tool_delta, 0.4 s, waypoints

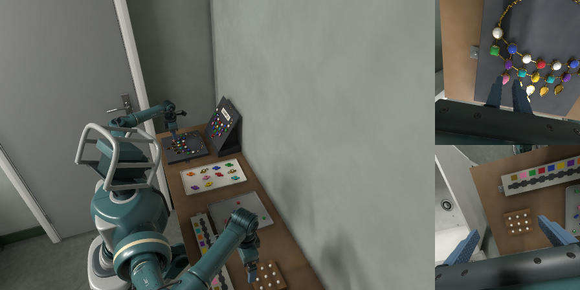R 43 888 504, 0 100 0, -31 0 95, 110. L -308 1068 1414, 1 100 0, 31 -1 -95, 19. Base. Camera 1124, -3 63 78, 100 5 0

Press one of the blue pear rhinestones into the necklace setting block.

R500500500 L539637492500500515503 B500500500
